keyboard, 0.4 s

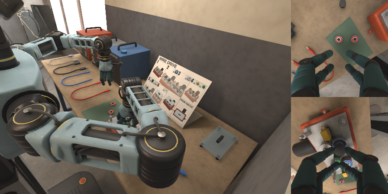R -52 512 493, -7 99 12, -93 -3 -36, 19, tips 19 -17 130, 19 18 131, -19 6 127, -19 -6 127. L -197 454 768, 0 100 0, 1 0 -100, 28, tips 19 22 131, 19 -22 131, -19 -21 131, -19 22 131. Base. Camera 1456, 3 58 81, 100 -6 0

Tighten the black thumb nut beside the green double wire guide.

R> d6 f1 w1 e17 x15
